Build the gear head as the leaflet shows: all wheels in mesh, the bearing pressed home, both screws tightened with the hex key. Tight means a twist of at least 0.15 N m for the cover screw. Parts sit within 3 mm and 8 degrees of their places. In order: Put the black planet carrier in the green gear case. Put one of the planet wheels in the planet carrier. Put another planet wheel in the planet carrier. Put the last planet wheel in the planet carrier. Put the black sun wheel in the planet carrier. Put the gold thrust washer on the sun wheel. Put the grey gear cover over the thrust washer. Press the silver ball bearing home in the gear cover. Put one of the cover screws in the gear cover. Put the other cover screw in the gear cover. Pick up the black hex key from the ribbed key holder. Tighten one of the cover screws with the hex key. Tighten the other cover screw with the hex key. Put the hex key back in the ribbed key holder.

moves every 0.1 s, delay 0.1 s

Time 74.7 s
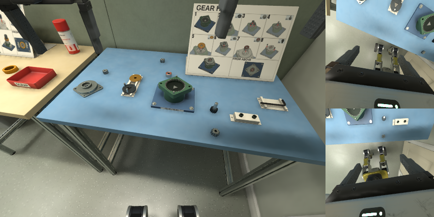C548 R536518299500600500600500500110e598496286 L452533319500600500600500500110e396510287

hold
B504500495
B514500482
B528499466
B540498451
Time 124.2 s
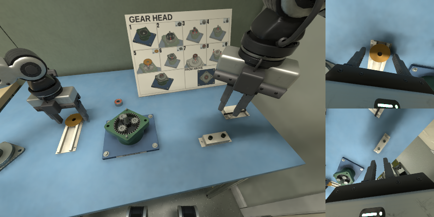C548 R540559301500600500586501448022e609512284 L421596321500600500599500515078e377532265

L501500500500500500460
L501500500500500500460
L500500500500500500460
L500500500500500500490
L500500500500500500490
L500500500500500500490
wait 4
L500496500
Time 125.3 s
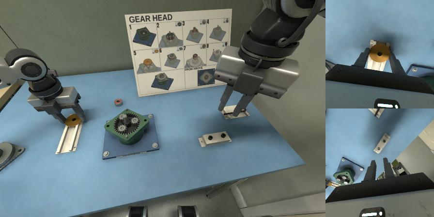C548 R540559301500600500586501448022e609512284 L421596321500600500599500515057e377532265

L501491500
L504484498
L508479496
L518475494
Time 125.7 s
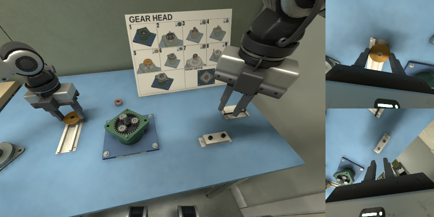C548 R540559301500600500586501448022e609512284 L423590320500600500599500515057e377530265

L528473492500499500500
L535473492
L539473493e513487522
L540475492
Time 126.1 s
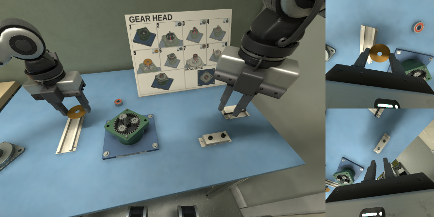C548 R540559301500600500586501448022e609512284 L438577317500600501599500516057e381525272

L541476489499499499500
L543481488
L545488487500499500500
L547494487
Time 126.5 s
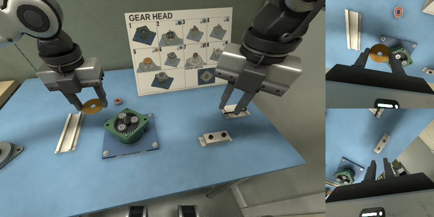C548 R540558301500600500586501448022e609511284 L460568311499600500598500518057e391520284

L546497487
L537501490e527493521
L526504494
L514506497500499499500
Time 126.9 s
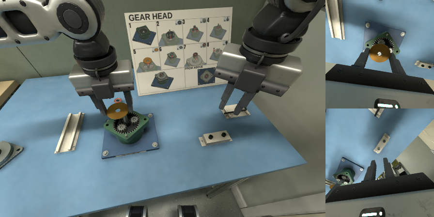C548 R540558301500600500586501448022e609511284 L474568307500600500598500518057e403517294

L504506500
L500504501
hold
hold
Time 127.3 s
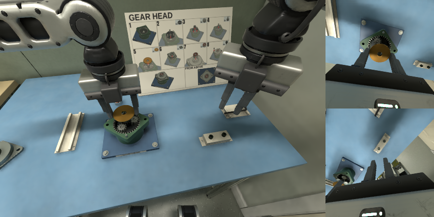C548 R540558301500600500586501448022e609511284 L475570307500600500598500519057e403518294

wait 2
L500501500
L499502500
L498503500
L499505500
L499506500
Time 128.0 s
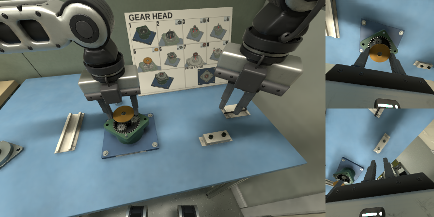C548 R540558301500600500586501448022e609511284 L474571307500600500598500519057e403519294

L499505500
L499505500
L499505501
L500505501
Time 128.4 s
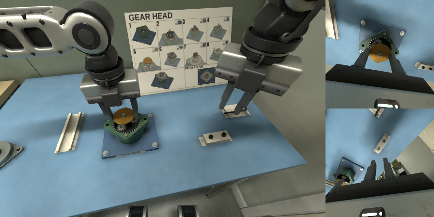C548 R540558301500600500586501448022e609511284 L474574307500600500598500519057e402520294

L500505500
L501505500
L501506500
L500506500
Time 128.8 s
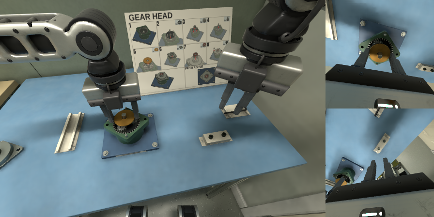C548 R540558301500600500586501448022e609511284 L474576307500600500598500519057e403522294

L500505500
L500503500
hold
hold
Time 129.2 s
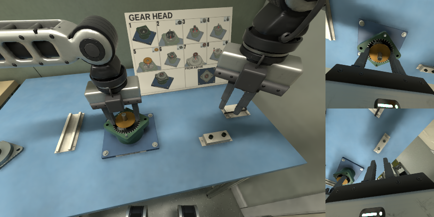C548 R540558301500600500586501448022e609511284 L474578307500600500598499519057e403522294

L500501500500500500514
L500501500500500500508
hold
hold
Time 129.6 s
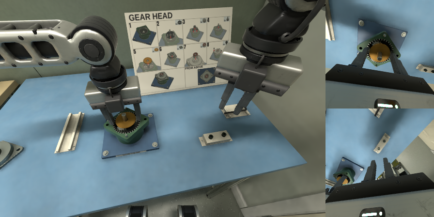C548 R540558301500600500586501448022e609511284 L474578307501600501598499519065e402522294

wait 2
L499497499
L499492499
L499484500
L499479499
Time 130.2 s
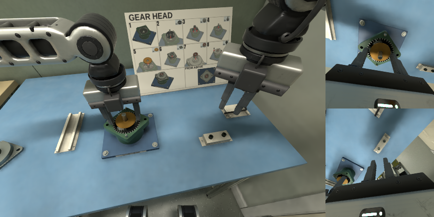C548 R540558301500600500586501448022e609511284 L474575307501600500598499519065e402521294

L493480498
L485483497500500501504
L471490494
L460497492e466501470
